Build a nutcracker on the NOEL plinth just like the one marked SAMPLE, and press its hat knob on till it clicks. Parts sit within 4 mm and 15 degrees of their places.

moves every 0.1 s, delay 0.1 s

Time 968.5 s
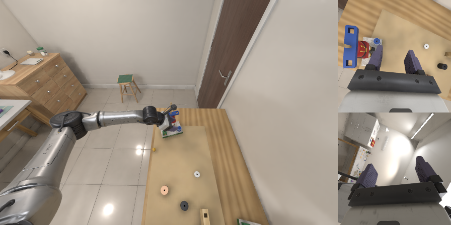C551 R521459133420521444515416448094e577495225 L512644341569571514520500402054e402597313 E525551

L529511459500504500500
L530514459500504500500
L528518462500503500500
L526522464500504500500e524521497
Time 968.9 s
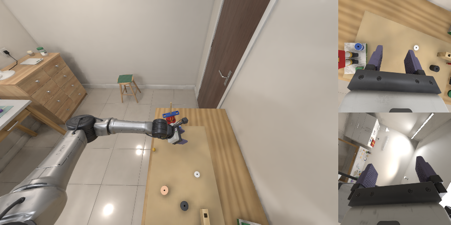C551 R521459133420521444515416448094e577495225 L525649323570571510514500401054e410604314 E525551

L525524466500504500500e525521496
L526525468500504500500e526523494
L525528467500504500500e526526491
L525530467500504500500e526526488
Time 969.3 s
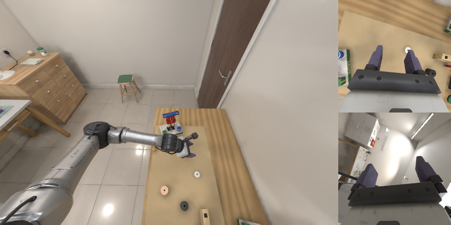C551 R521459133420521444515416448094e577495225 L537660308571571506508501400054e422614312 E525551

L524531468500503500500e526526486
L523531470500503499500e525524486
L519532474500504500500
L514532478500504500500
